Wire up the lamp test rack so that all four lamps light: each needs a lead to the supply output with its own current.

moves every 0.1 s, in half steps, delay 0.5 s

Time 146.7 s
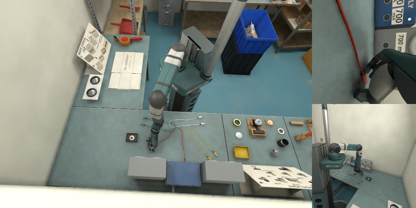C562 R486817323439576478534500406011t517528606i518565607m506543574e503687354

R502504501
Rt501503500i501495500
Ri501495500
Rt501502500i501495500
Rt500497500i500495500
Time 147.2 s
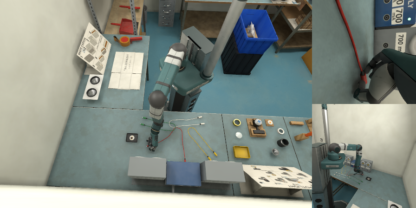C562 R486817323439576478534500406009t517529606i518564607m506543574e503687353

hold
Rt501501499i500498499
Rt501509497i501494497m500500498
R499502504t502515493i502489493m500500497
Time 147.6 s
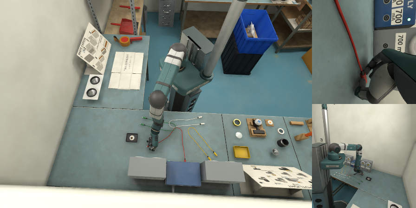C562 R486817323439576478534499406004t517533606i518560607m506543574e503687353

R499484502t502515493i502488493m500500497
R500466500502498501500i503486492m500500497
R498462499507492507500t501511495i501489495m500500497
R495472497513486513500t501505498i496494497m500500497
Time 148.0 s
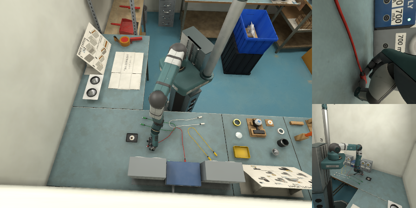C562 R486817323439576478534500406004t517532606i519558607m506543574e503687353

R491484492520478521500t503505498m500500497
R490490490525470527500m500500497
R489490488527464531500t501506497m500500497
R487492487527462531500m500500497
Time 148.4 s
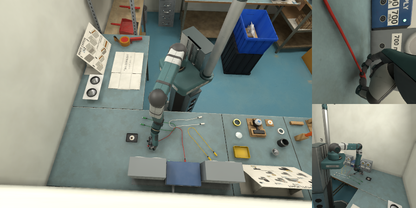C562 R486812323438575478536503407001t516535606i520558608m506543570e503681353

R487492484529462529500
R486494485530462527500m500501498
R486494485528460526500t500507496
R486494485528458526500t501508495i502492495m500501499
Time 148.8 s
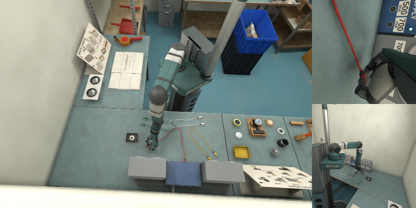C562 R484809321431568477549522416001t518534606i518557608m507543566e503676353

R485498487526458525500t500507496i501493496m500501499
R482500488526458522500t500508496i501492495
R482500488525460520500t500510495i502490494
R483500489522464517500t500508496i502491495
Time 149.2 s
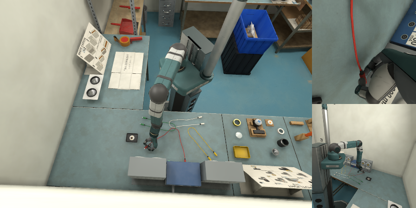C562 R481808318425558469563550440002t518534606i518557608m507544563e504672354

R485502483517472514500t500510495i502490494
R488504475513478509500t500506497i500494496
R491504467508486506500
R494502462503492502500
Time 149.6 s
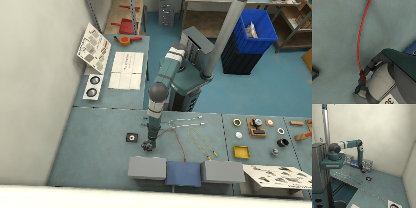C562 R478807314426552456565571473002t518534606i518557607m507545562e503670354

R499502463
R500504468500498500500
R501502481
hold
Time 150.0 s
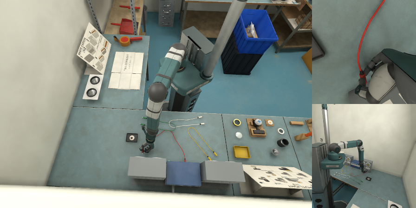C562 R475807310431551448562578495002t518534606i518557607m507545562e502671354

hold
hold
R499500497503498499500
R500496493509494501500
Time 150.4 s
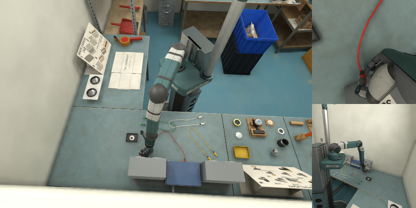C562 R475808302432551446562579497002t518534606i518558607m507545562e503673354

R500494490512490501500
R500496490508494498500
R500500490
R501500488
R500500490
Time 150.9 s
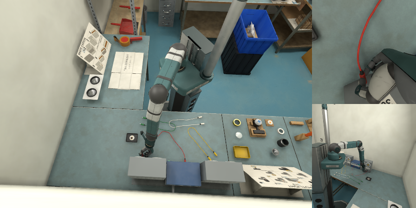C562 R475808302433551447562579498002t518534606i518558607m507545562e503673354

R498500489
R497500491
hold
Rt499508496i501492496
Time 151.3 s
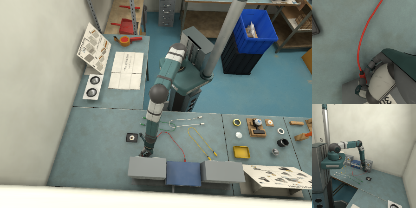C562 R475808300435555447562578505002t518534606i518558607m507545562e504673353

Rt500510495i502491495
Rt500511494i502489494
R499500497t501514492i503488493
R499500494t501515491i503487492
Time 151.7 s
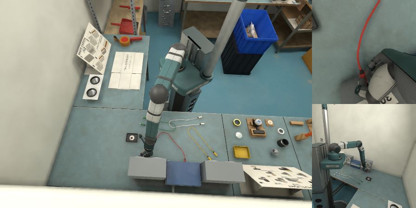C562 R475808297435555447562578505003t518534606i518557607m507545562e504674353

R498500492
R496500488
R497500486
R497498486
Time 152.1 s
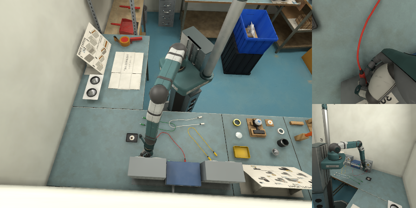C562 R475808297435555447562578505003t518534606i518557607m507545562e504674353

R497498483
R497498483
R498498482
R497498483
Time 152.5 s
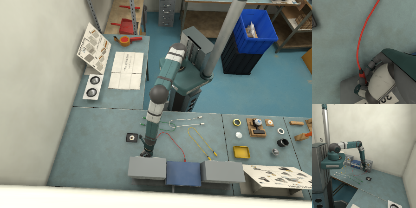C562 R475808296435555447562578505002t520534606i519557607m507545562e504674353

R497498486
hold
hold
R499498494t498511494i502490495
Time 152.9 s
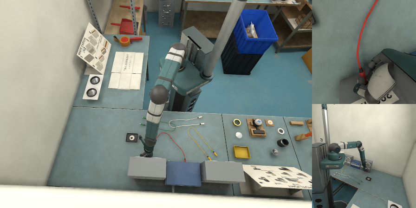C562 R475808295435555447562578505002t521534606i519557606m507545562e504675353

R498498499t499504498i500496498
R497498501t500499500i500501500
Rt500496500i499503500
Rt500495500i499505500
R499498502t498493502i499508501m500499505
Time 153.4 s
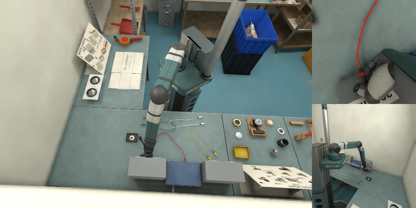C562 R475808294436555447562578505002t522534606i519557606m507545562e505676353

R507492514t497497500i499507501m500498507
R514482529t497499500m500499508
R517472538i500501501m500500507
R520466542t499500500
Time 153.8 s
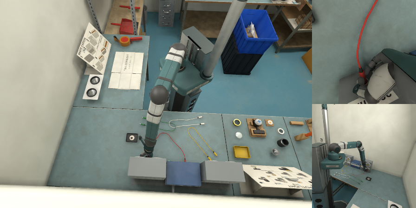C562 R475808294435555447562578505005t522532606i518559606m507545562e504675353

R538462547496510495500t499500500m500500503
R558460549492522487500
R583476535486536478500
R599496519481546470500m500500501
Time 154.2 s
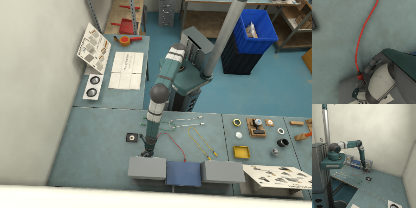C562 R476805298435555447562578505012t519528606i517566607m507544570e505672353

R608510508480550465500
R611514503481550460500
R613514502482550459500
R612510499483548457500
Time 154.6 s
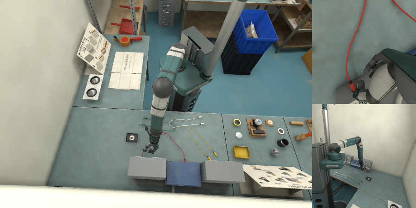C562 R486797308433557451567574494012t518528606i518566608m507544574e508660354

R611508500485548454500
R610508502487548452500
R606512507488548451500
R604514510492546448500
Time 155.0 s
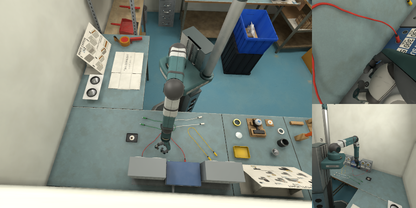C562 R509799311435568467575552458012t518528606i518566608m507544574e521659352

R606510511493546447500
R605504509494544445500
R606508511498544443500
R605512513499542441500
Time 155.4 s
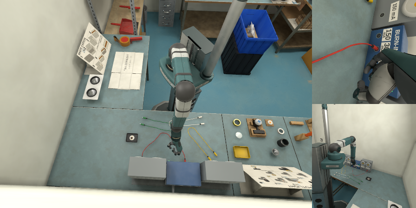C562 R532802312451585480567521428012t518528606i518566608m507544574e534661351

R606514511502542441500
R605514506504540440500
R605514506506538438500
R602512506508536438500
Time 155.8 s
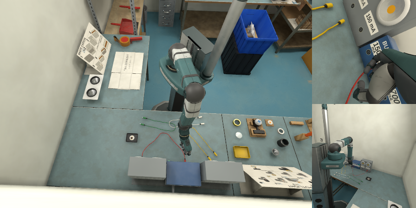C562 R554804314482598487542496409012t518528606i518566608m507544574e545665351

R594512508510532442500
R583512510510528449500
R562510508510520461500
R543508505507514471500
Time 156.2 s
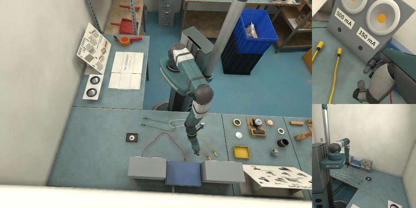C562 R578807315522597489508487401012t518528606i518566608m507544574e558671352

R522504503504508483500
hold
hold
hold
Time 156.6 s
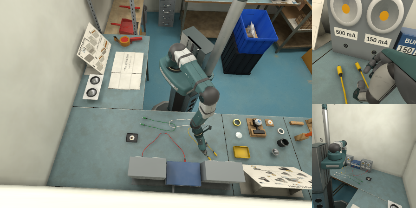C562 R598809317555582487482496402012t518528606i518566608m507544574e568680356

R520506492500496500500t498490501i498511500
R538512483500494500500
R545514480500494500500t498492501
R540512484500494500500t499496500
R528514490
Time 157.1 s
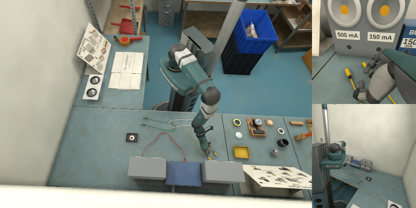C562 R602810317562577486477501403012t518528606i518566608m507544574e571683357

R517518497500498500500
R511522502500498500500
R510520507500496500500t501499500
R518512517500494500500
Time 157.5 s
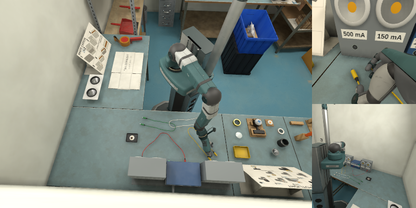C562 R610812314563577488481501402027t516518607i516577608m507544574e575687359

R525504524498492499500
R529500529500492500500
R530498535500492500500
R527498535500492500500
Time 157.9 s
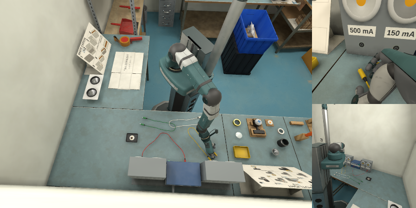C562 R613816313563577489482501402028t515517607i516577608m507544574e576690360

R526498537500492500500
R523500537500492500500
R520498538500492500500
R516488530500494500500
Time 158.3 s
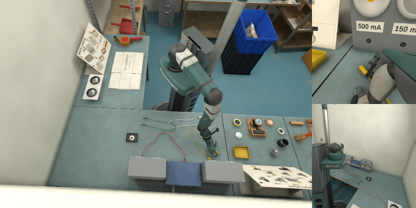C562 R618817318563577492487501401029t516516607i516577608m507544574e579692362

R508478520500496500500
R493472507500500500500
R476470496500504500500
R454478486500510500500
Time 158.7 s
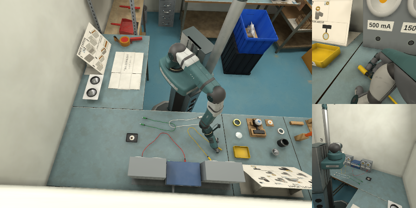C562 R623817326564577496493501400029t516516607i516577608m507544574e583691365

R441488480500514500500
R447494478500512500500
R462496481500510500500
R478498490
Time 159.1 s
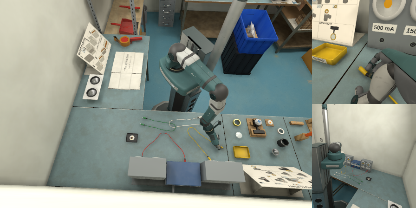C562 R624813330564577498496500400029t516516607i516577608m507544574e585687366

hold
hold
hold
R519508496500496500500t501510499i501495499
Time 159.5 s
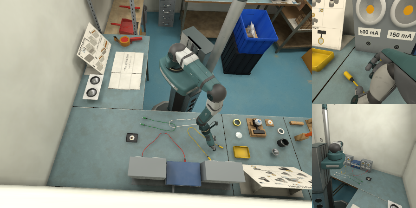C562 R614810326564577493488500401029t516516607i516577608m507544574e580683362

R539516495500494500500
R549518495500492500500t501505500i501495500
R548516494500492500500i501495500
R541514494498494499500i500496500
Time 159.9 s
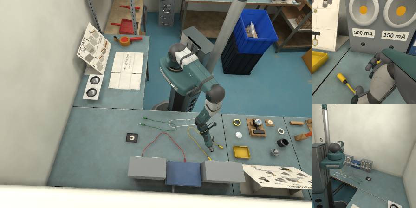C562 R611810325563577491486501401029t516516607i516577608m507544574e578683361

R532514495498496499500t499500499i500497500
R524514497500496500500i500499500
R516514498t500503499i501496499m500500499
R507518500i500499500m499500500
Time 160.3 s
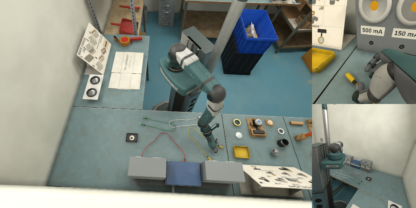C562 R619813324564577494490501400019t517524607i517572608m507544574e581686363

R504516501t500503499i500497499m500500499
R503510499t500501501i499502501m500500501
R500506500500500500500t500500501
hold
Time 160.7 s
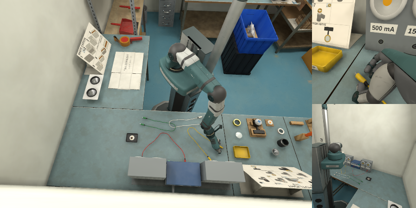C562 R626816323564577496493500400018t517523606i517568608m507544574e583690365

Rt499499501
Rt499504501i500497501
R499504502i500496501
R499502502t500504500
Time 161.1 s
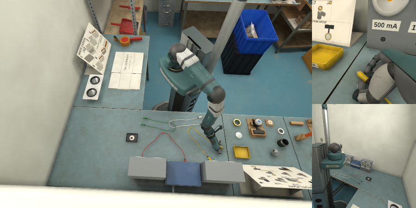C562 R627818323564577496494500400013t518526606i517566607m506544574e583693365

Rt500503500i501495500
Rt500503500i501495500
hold
Rt499497500i500495500
Rt499498500i499500500
Rt500504497i501495497m500500498
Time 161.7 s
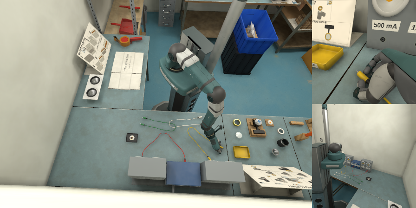C562 R627818322564577496494500400008t518530606i518563608m506544575e583693365

Rt501512495i502491494m500500497
Rt501516493i503487492
Rt500510496i501491495m500500497
R500498500t500510496i502490495m500500497
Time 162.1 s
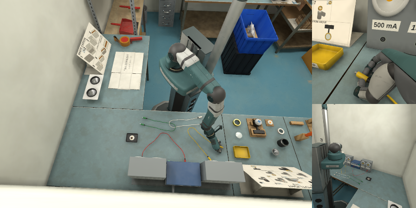C562 R627818322564577496494500400005t518531606i518558608m506544575e583693365

R500482500t500511495i502489494m500500497
R497464501501502498500t501510496m500500497
R484456499505508496500t502506498i502492496m500500497
R467458495511514495500t501504499i501494497m500500497
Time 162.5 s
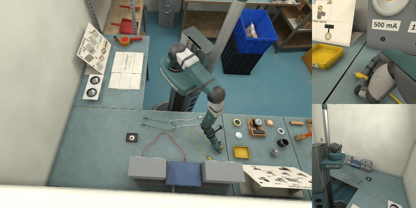C562 R627818323564577496494500400002t518533605i519557606m506544572e583693365

R445452489518526491500t501505498i501493496m500500497
R424448487526536486500m500500497
R404456488527542485500m500500497
R394468489527546485500t502506497i502492495m500501498
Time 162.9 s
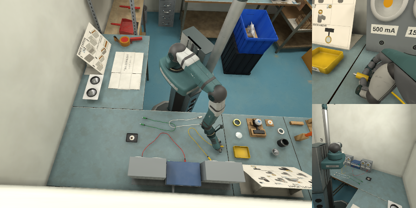C562 R626813323565576496492501400001t517535605i519557607m507544568e583689365

R388480487528550483500t501508496i502490494
R388490484526552484500t502510495i503489493
R390496484526550484500t502511494i503488492
R394498486523550484500t502513494i501486491
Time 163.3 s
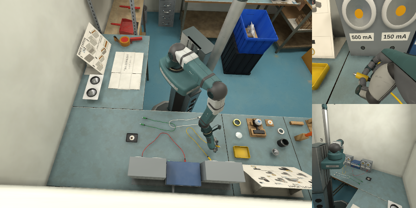C562 R613803320569572493472517405001t518535606i518557608m507544565e578677361

R392502487521552483500t503513493
R389506490521554483500t503515493i504485492
R389512490520552485500
R393518490520552485500
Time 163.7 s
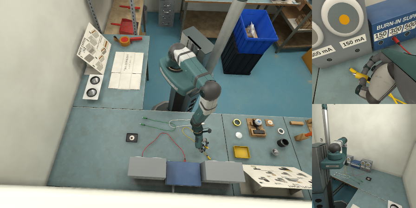C562 R590799317573565480445539426001t518534606i524557608m507545563e566668356

R401526489517550485500
R410530487515546486500
R428528485512538489500
R447522478510528492500
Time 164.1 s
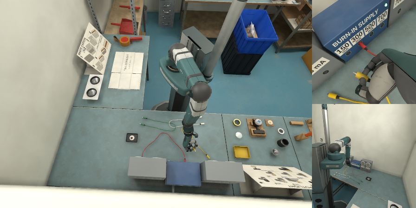C562 R568799314570561462429557459001t518535606i519556608m507545563e553665352

R468516469505516496500
R484512460501508498500t502511494i503488492m500500499
R491508460t502507497i502492495
R493502464t502506497i502493495
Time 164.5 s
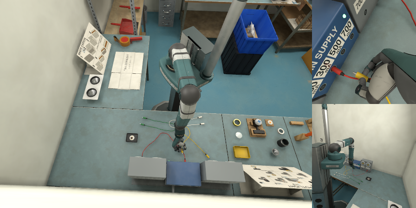C562 R548805311560559446427568493001t518535606i518556608m507545563e540667349

R496500478
hold
hold
hold
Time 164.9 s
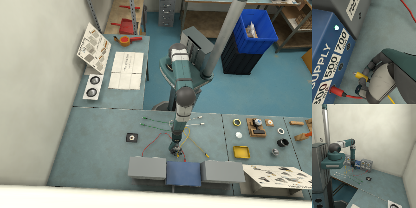C562 R543809303556559442429570503001t518534606i519556608m507545562e535671349

R498498499514492505500
R495496494538478511500
R493494488543474512500t501507497i501491495
R495496487524484507500t501509496i501490494
R496500488t501508497i501491495
